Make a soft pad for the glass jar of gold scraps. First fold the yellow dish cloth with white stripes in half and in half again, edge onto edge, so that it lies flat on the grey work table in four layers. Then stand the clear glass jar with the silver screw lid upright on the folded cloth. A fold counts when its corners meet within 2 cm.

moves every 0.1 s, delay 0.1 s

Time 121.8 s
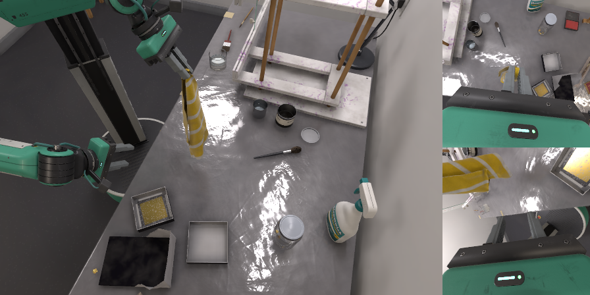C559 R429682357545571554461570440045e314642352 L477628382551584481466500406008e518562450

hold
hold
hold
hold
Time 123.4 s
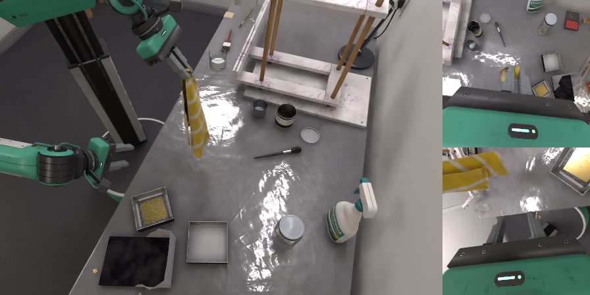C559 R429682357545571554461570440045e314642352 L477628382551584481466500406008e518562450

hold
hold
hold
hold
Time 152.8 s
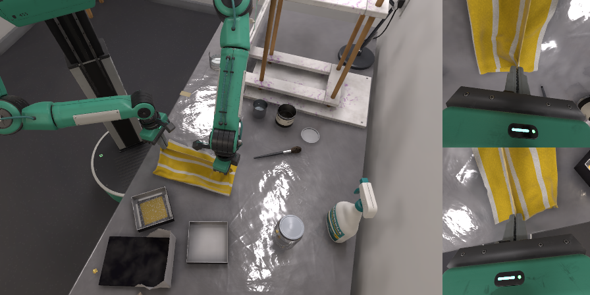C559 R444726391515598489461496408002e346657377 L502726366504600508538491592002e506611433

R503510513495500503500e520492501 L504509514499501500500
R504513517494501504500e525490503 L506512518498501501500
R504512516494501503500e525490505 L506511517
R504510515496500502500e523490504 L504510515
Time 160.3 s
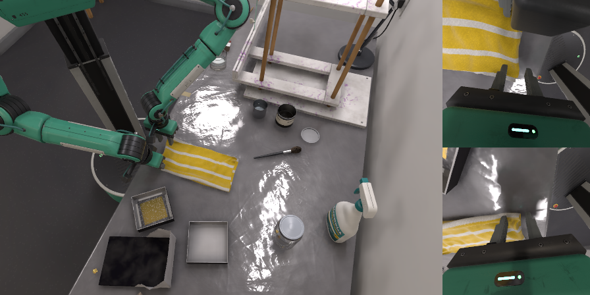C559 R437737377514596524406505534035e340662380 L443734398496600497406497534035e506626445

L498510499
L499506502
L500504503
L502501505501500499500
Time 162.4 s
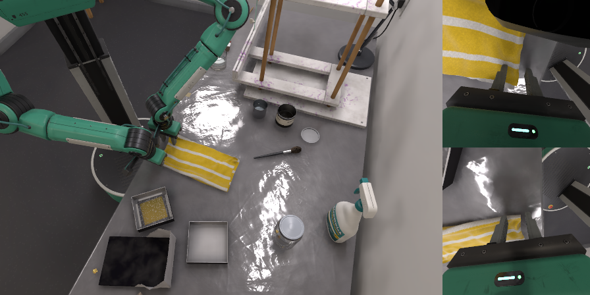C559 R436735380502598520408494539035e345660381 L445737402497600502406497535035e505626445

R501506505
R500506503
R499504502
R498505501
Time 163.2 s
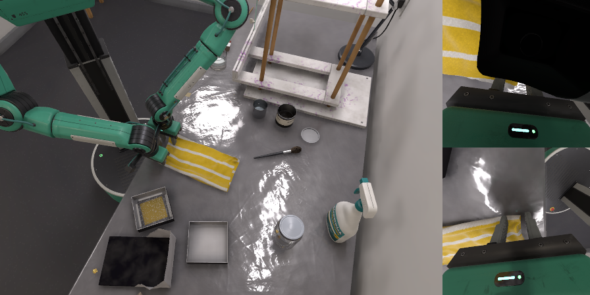C559 R438737382502598517408495540034e346660382 L445737402497600502406497535035e505626445

L501500505
L501500505502500499500
L502500506
L502500506502500499500
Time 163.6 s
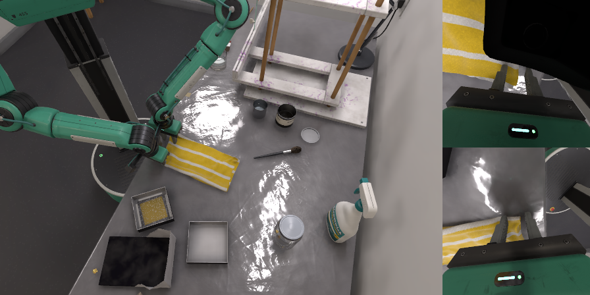C559 R438737382502598517408495540034e346661382 L445737404498600504406497534035e506626445

L502500506
L501500504
hold
hold
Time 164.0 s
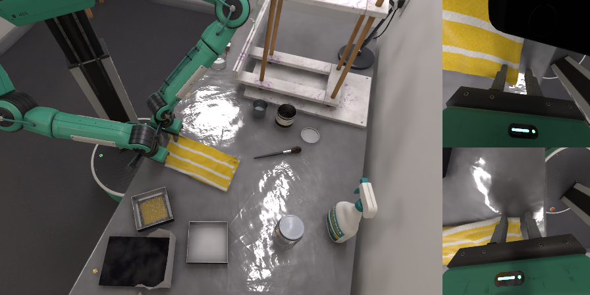C559 R438737382502598517408495540034e346661382 L446737405499600505406497534035e506625446

hold
R497504501500500500500 L499497501500500498500
L500495501499500496508
R498504501501500499500 L500494500499502496500
R498503501501501498500 L500496500500504495500
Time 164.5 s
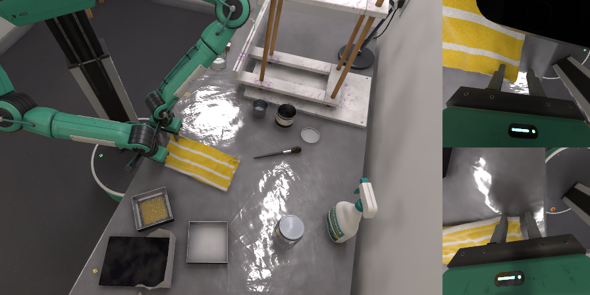C559 R438737382504598517408497540034e345661382 L447736406503600505406501535043e506625445

R497503501501501498500 L499500500500504495500
R497503501501500498500 L498504500500503497500
R497502501501500498500 L499507501500501498500
R498502501501500498500 L500507501
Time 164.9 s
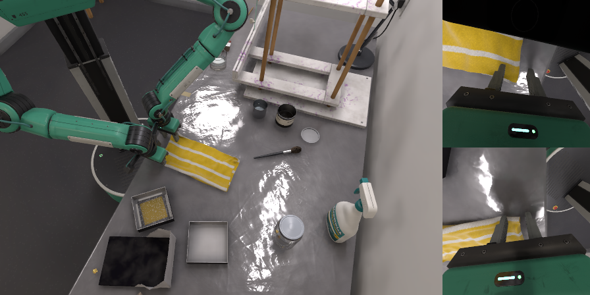C559 R438737382508598518408500540035e343662382 L446737406508600505408506539043e504626443

R498502501
hold
hold
R498502500500500500500 L499504501500500501500
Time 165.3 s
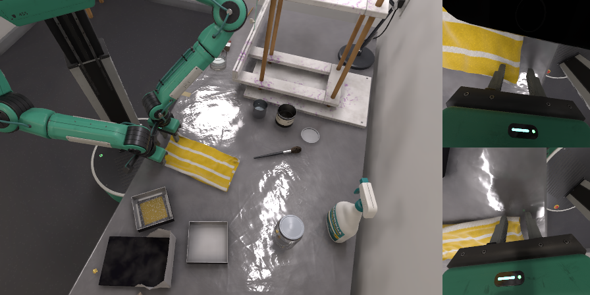C559 R438737382509598518408501540035e342662382 L446737406507600505408505539043e504626443

R498503500500500499494 L500504501501500502492
R499503500 L501503500
R501503499500500499492 L503503499500500499484
R503503498 L504503499
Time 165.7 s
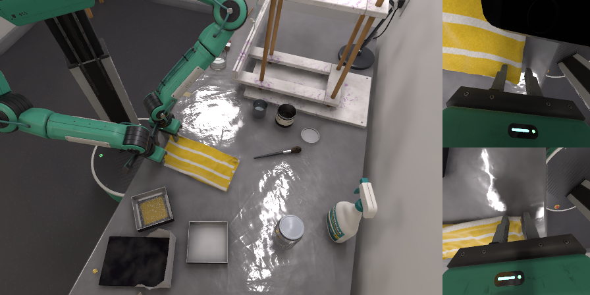C559 R438737382510598518408502540023e342662382 L447737405506600505408503540027e505626444

R504503497500500499490 L505503499500500499490
R505503497500500498490 L506503499500500499490
R503503498499501498496 L505503499500500498493
R502503498499501498500 L505503499499500498500
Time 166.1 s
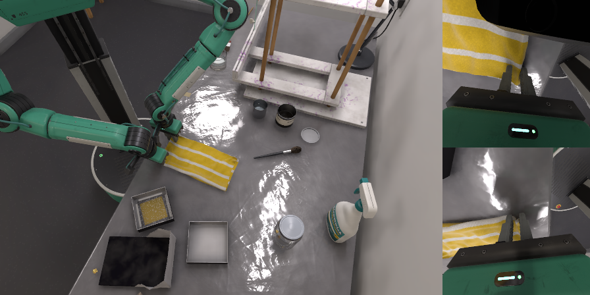C559 R439737381512598517409504541009e343662382 L449737404508600504408506540010e505626444

R504503498499500497494 L506503499499500497491
R505503497 L507503499499500497495
R506503497499500498500 L507503498500500497500
R506503497
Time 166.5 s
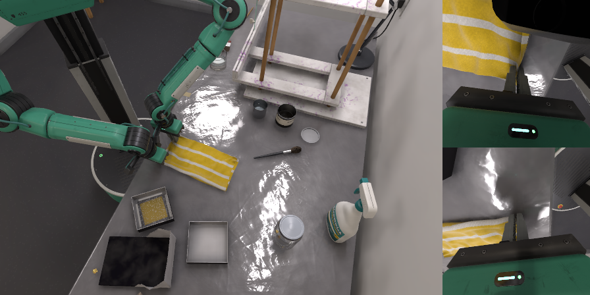C559 R440737381513598517409505541004e343662382 L451737404511599503409509540004e505626443

hold
hold
R502502499 L502502501
R502497499 L502498501
R502492500 L502492501e503493498
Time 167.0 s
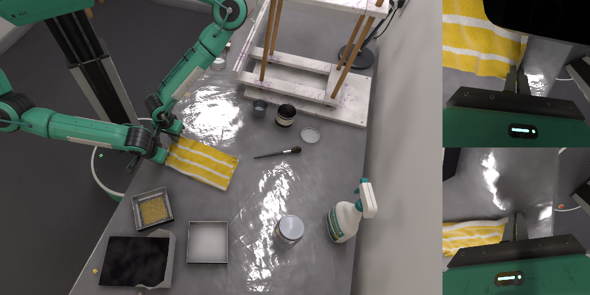C559 R441737380514598517409506541003e343662382 L451737404512599503409510540004e505625443

R500485501 L500485501
R498481501 L498481501
R497481501 L498481501
R498484501 L498484501
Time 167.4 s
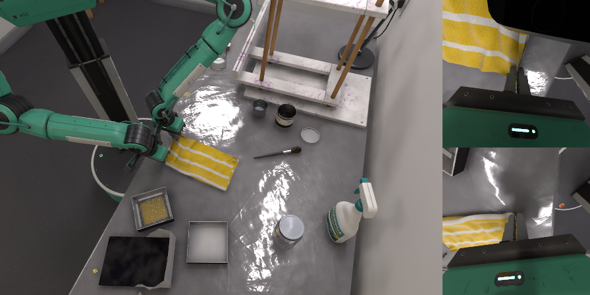C559 R442731380515598517409507541003e341661380 L452731403512599503409510540004e507621444

R499491500 L499491501
hold
R499499500
hold
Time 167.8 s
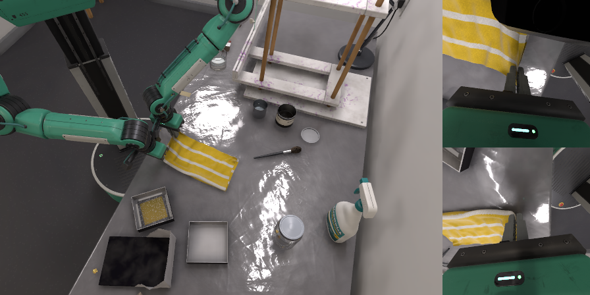C559 R442728380515598517409507541003e341661380 L452728403512599503409510540004e508620444

L498499501
R496498501 L496497502
R490490503502500499500 L490490503
R483481505504500498500 L483481505501500499500
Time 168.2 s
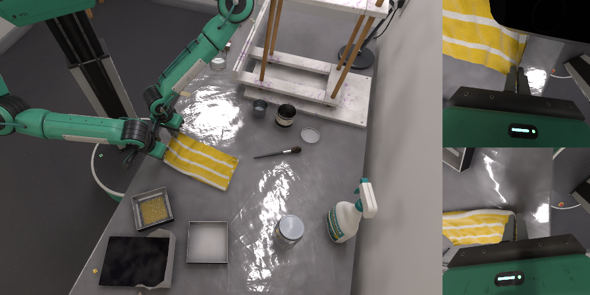C559 R441728380515597517409507541003e339661379 L451727404512599503409510540004e508620444

R477473507506500497500e472505497 L477473506e498493489
R474469508507500496500 L474468508501501499500e497491487
R474466509507500496500 L474466508502501498500
R476466508507500497500 L476466508
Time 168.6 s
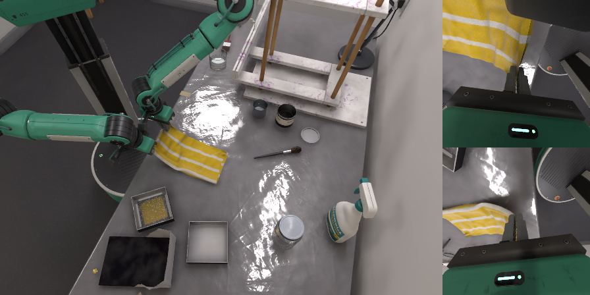C559 R431716383519595525409508542003e326663377 L442716406513599504409510541004e507617439

R479469507506500498500 L479470507
R485476505505500498500 L485475505501500500500
R500487500 L497487501503500501500
R513497495502499500500 L509498496504500502500
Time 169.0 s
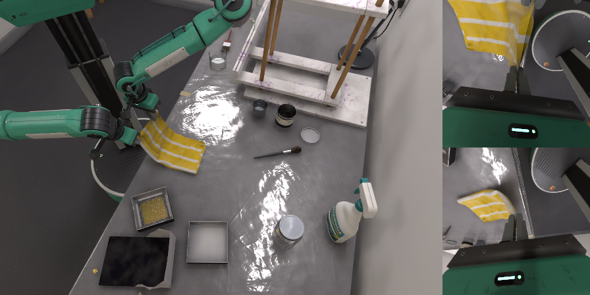C559 R424705385523592532410508543003e320663376 L434704408514599506409510541004e507614436

R519502492 L515504494503500503500
R517503492 L514503495503500503500
R509501496 L507501497502499502500
R501499499
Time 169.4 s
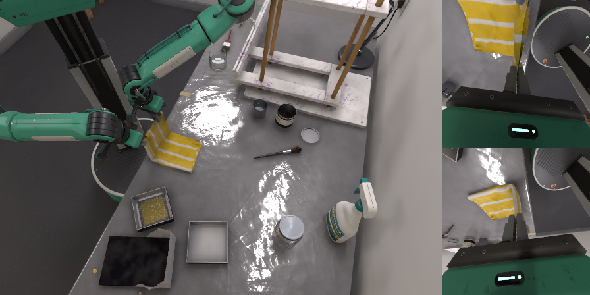C559 R432706382522592534409506542003e327661375 L440705406510599511409504541004e509612439

R498499501500500499500 L497499501500500500500
R498499501
L499500501
L500500501
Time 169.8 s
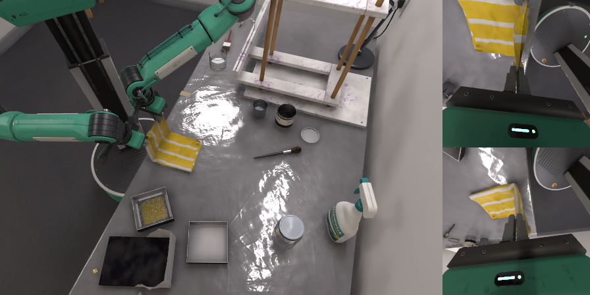C559 R431705382523591534409507542003e327661375 L440705406509599511409504541004e509613439

hold
hold
R508506497500500499500 L506506499501499501500
R518513494500499498500 L514513497503498503500e504498506
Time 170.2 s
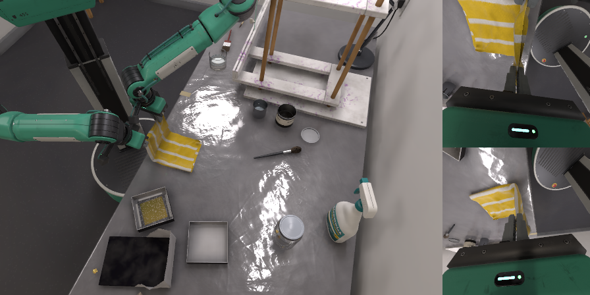C559 R432706381523591534409507542003e328661375 L440705406509599511409504541004e509613440

R525518493500497498500 L520519496504497504500
R527520492500497498500 L523521494504496504500
R526522491500498497500 L523522494505496504500
R525521491499498497500 L522521494505497504500
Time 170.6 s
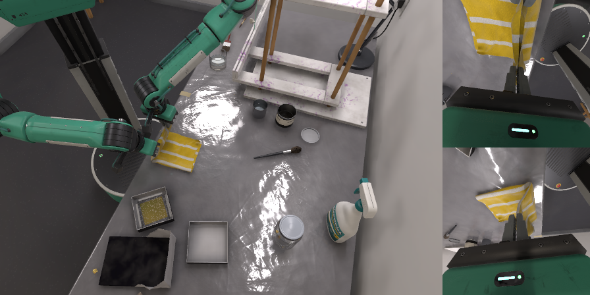C559 R445715378524590536408510538003e339659377 L451715403502598518407495536003e511614443

R523522491499497497500 L521522494506497505500
R522521490499498497500 L521522493506496505500
R519519491499498498500 L518519494505497504500
R514515493499499498500 L514515495504498503500
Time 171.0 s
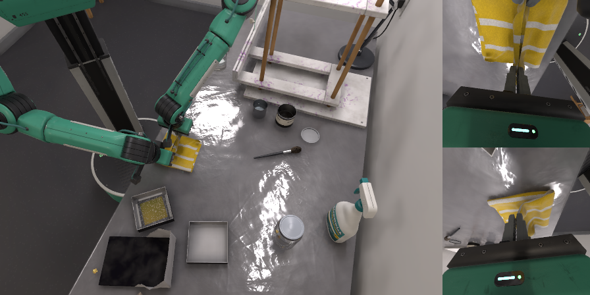C559 R454724375526589537407513535003e352656379 L459724400495597525406487531003e510617445

R507507496 L507508498
R501501498
R498498499500500500500
L498499502
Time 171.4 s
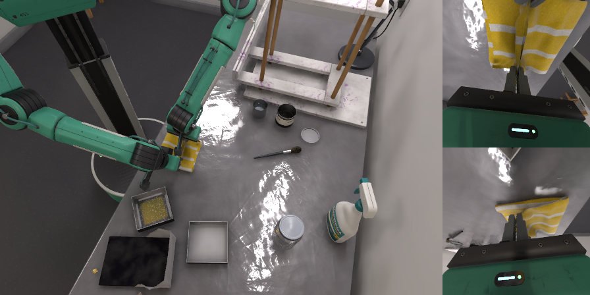C559 R457727374527589537407514534003e356654380 L462727399492596527406484529003e509618444

hold
R500499500 L500500501501500500500
R504502497500499500500 L504504499503499503500
R508505494500498500500 L509508497505498505500
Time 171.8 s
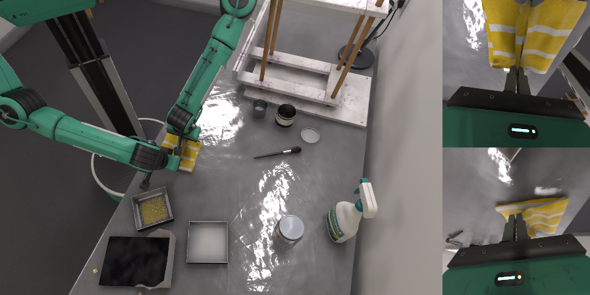C559 R458728374527589537407514534003e358653380 L463727398492596528406483529003e509619444

R510508494500498501500 L511510496505498504500
R509509494 L510511497503498503500e494506494
R506508496 L506510499
R503506497 L504508500501500500500
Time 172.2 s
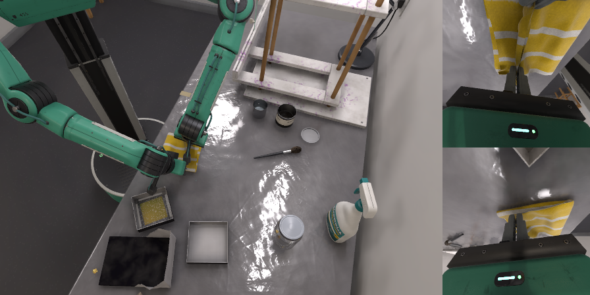C559 R463732371525589539406512532003e368648383 L468732396484593532406476525003e507621443

R500503498 L501505501
hold
Re505493497
hold
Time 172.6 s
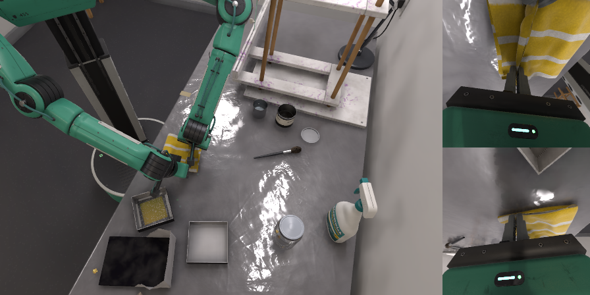C559 R463734371525589538406512532003e371645383 L469734396485593533406476525003e506622443

R498497500500500500521e503493495 L498499502501500500521
R498498501e504494495
R498498500e505493497 L499499501
R499498500 L500498500
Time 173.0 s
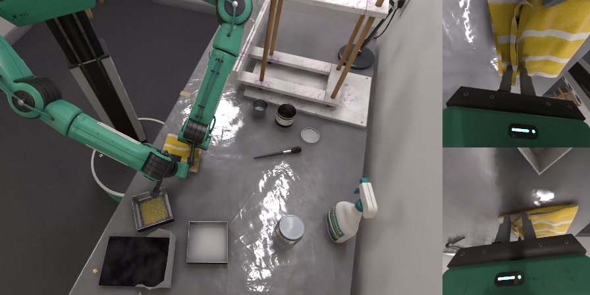C559 R463734371524589538406512532024e371644381 L469734396484593533406475524024e506622443

R499498501 L500498500
R500496501499500499500 L502498500499501497500
R501492501498501497500 L504496501497501494500
R502491500497501496500 L506496502496501491500
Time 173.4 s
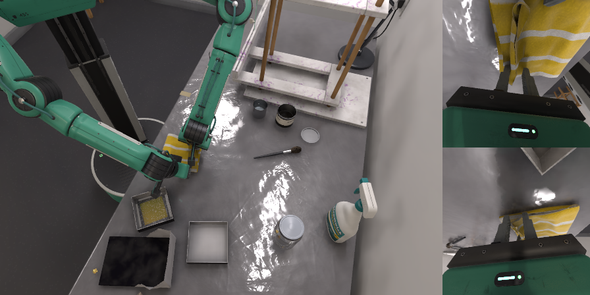C559 R465732370526589537406514532024e370644380 L471734396488594532406480526024e507621443

R503492500497501496500 L509498503496502490500
R507493500496501496500 L511501503496502490500
R508496499496502495500 L512502503495501491500
R507500499496502495500 L510503503494501492500
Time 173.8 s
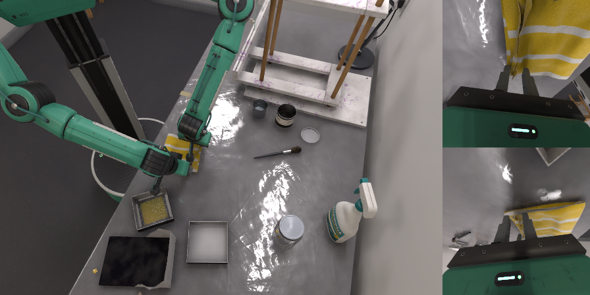C559 R467730370531589532408521532024e367646379 L474734397501596527404493528024e508619443

R505503499496501496500 L508505503495501493500
R503504500496501496500 L504505501496501495500
R501505500 L501504500498501497500
R498504500499500498500 L499502500499500498500
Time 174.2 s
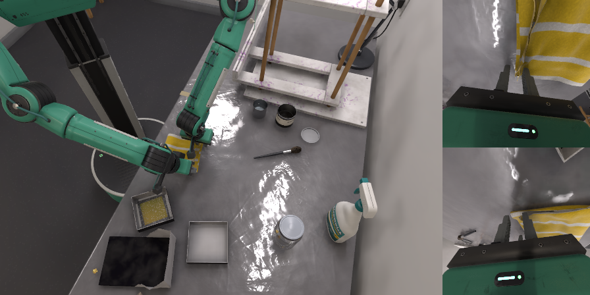C559 R470732369537589527410528533024e366647380 L478736398510597521405503530024e509620444

L499500500
R497495500 L499496501
R497487499502500499500 L499489501502500499500
R491478497503500499500 L497479500e503488496
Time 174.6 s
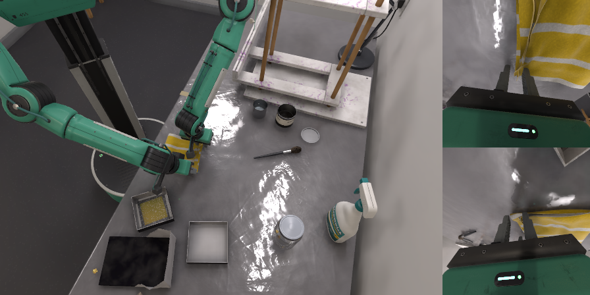C559 R469732369539588527410529533024e364648379 L478735398511597521405504529024e509619444

R484470495504500499500 L492471498e505484497
R477468493504499498500 L488469498e506485499
R472470491 L486472500e504488498
R477478493502500499500 L490480500
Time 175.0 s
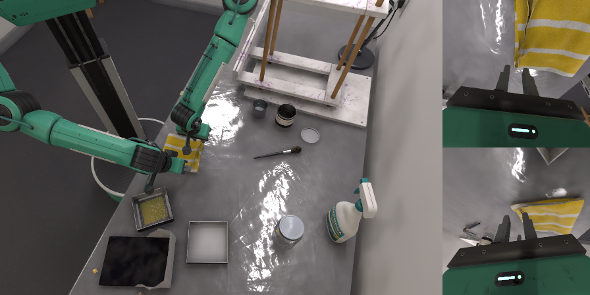C559 R463720366540586531411529534024e350649370 L475724397511597522405505530024e511612444

R490489498
R498498501
L500500501
hold
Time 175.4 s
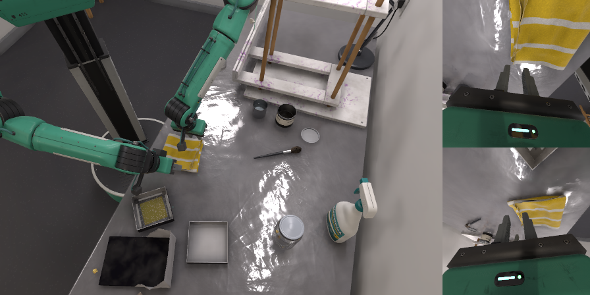C559 R459717364540585532411529534024e347649368 L473721397511597522405504529024e512611444

R498498501
hold
L497499500
L498499500
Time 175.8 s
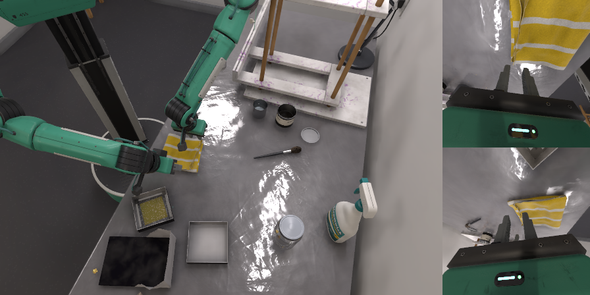C559 R459716364541585533411529534024e347649368 L473721397511597522405504530024e512611443

hold
hold
hold
hold
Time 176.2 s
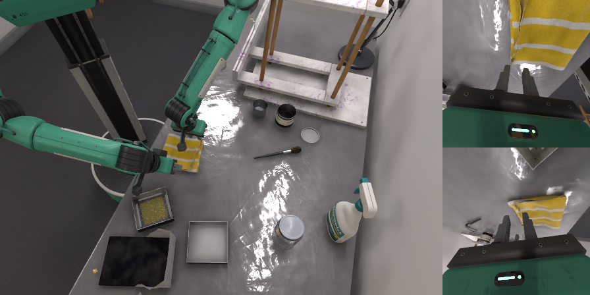C559 R459716364541585533411529534024e347649368 L473721397511597522405504529024e512611443

Re504492493
R499499500e504486487
Re504483485
Re504484486
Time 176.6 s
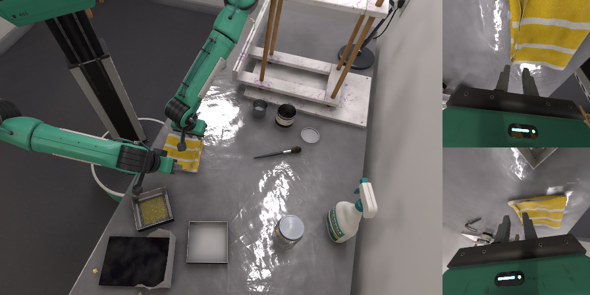C559 R459717364541585532411529534024e347645364 L473721397511597522405504529024e512611443

R498501502501499500476e507487491 L497503499498499500476
R499507506502496501500 L494511497494498501500
R501512511502495502500 L493518495492497502500
R503515514501497504500 L494520495492498502500
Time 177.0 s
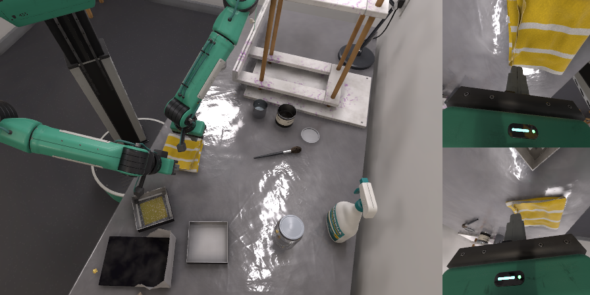C559 R459720366538585536409527531000e351642363 L471725395510598516404505526000e511614445

R505516516501498504500 L495518495493500502500
R505516516502499504500 L497514496495500502500
R505515515501499504500 L500511497497500501500
R505513512 L502509498
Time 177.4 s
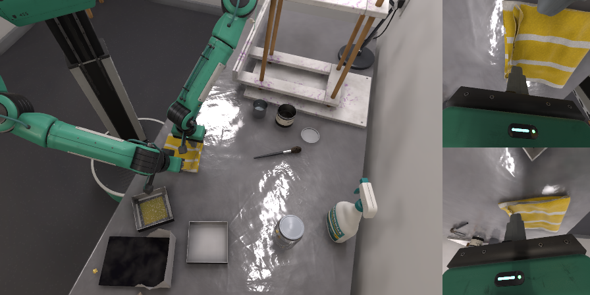C559 R462727373532587538407521530000e359643369 L471732393507599509403505526000e510618446

R505511509500500500500 L504508498
R504508505 L505506498
R504505502 L504506498
R505503500498500499500 L502506499
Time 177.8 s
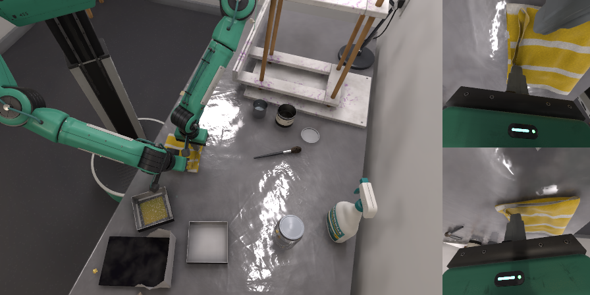C559 R464731375531587539407521530000e364644374 L473735392507599508404505526000e509620445

R506503498497501499500 L500505500
R506503498
R506503498
R506504497499500499500
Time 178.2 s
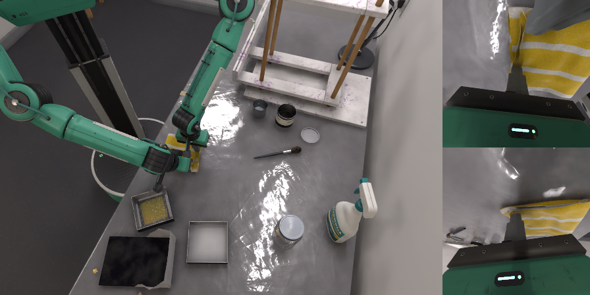C559 R468733374532587536407522530000e369643378 L473737392507599508404505526000e508621445

R505505498499501498500
R503506499499501497500
R500505499 L499497502
L499490503501500500500
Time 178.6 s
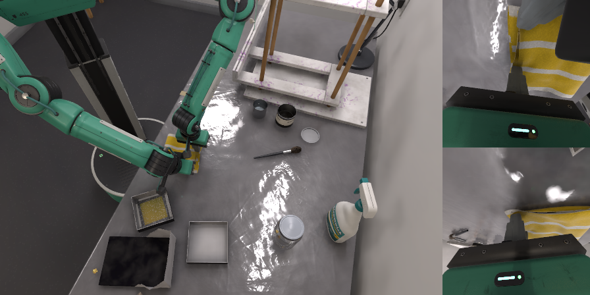C559 R470736373535587536408525530000e374642382 L473736392507599508404505526000e509620445

R499499501 L498483507504500499500e504489497
L496479515506500497500
L496483521507500497500
L499493522507500497500
